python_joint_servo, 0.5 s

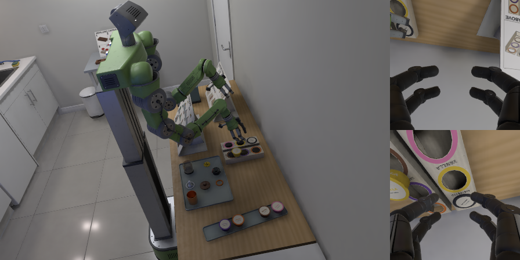R joints -40 6 21 71 126 100 118, 522 43 95, 43 -15 -89, 34 94 1, 50, tips 18 -33 146, 18 33 146, -18 33 146, -18 -33 147. L joints 6 -29 60 99 136 123 49, 499 247 292, 50 7 -86, -15 99 0, 46, tips 19 31 131, 18 -31 131, -18 -31 131, -18 31 131. Torso joints 831. Base. Camera 257 -1237 1203, -1 79 -61, 98 -11 -15
right.servo_j([-0.694, 0.105, 0.362, 1.236, 2.201, 1.752, 2.068])
right.gripper.move(0.050)
right.move_thumb(0.018, -0.033, 0.146)
right.move_index(0.018, 0.033, 0.146)
right.move_middle(-0.018, 0.033, 0.146)
right.move_ring(-0.018, -0.033, 0.147)
left.servo_j([0.105, -0.510, 1.048, 1.720, 2.378, 2.148, 0.859])
left.gripper.move(0.046)
left.move_thumb(0.019, 0.031, 0.131)
left.move_index(0.018, -0.031, 0.131)
left.move_middle(-0.018, -0.031, 0.131)
left.move_ring(-0.018, 0.031, 0.131)
torso.move(0.831)
base.move(0.000, 0.000, 0.000)

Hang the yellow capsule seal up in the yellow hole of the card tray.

right.servo_j([-0.584, 0.002, 0.477, 1.333, 2.249, 1.976, 1.817])
right.gripper.move(0.066)
right.move_thumb(0.018, -0.041, 0.146)
right.move_index(0.018, 0.041, 0.146)
right.move_middle(-0.018, 0.041, 0.146)
right.move_ring(-0.018, -0.041, 0.146)
left.servo_j([0.102, -0.511, 1.050, 1.721, 2.375, 2.149, 0.860])
